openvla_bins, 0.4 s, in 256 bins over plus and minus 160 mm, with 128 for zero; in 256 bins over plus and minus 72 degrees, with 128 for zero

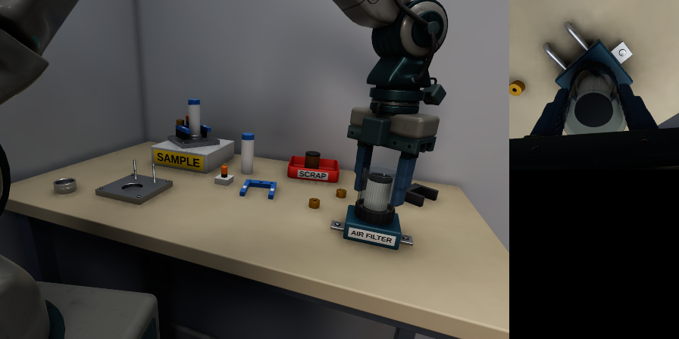R 192 31 468, -4 95 32, 55 29 -78, 54. Camera 1109, 4 -95 -32

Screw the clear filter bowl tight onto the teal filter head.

128 129 128 128 123 127 156
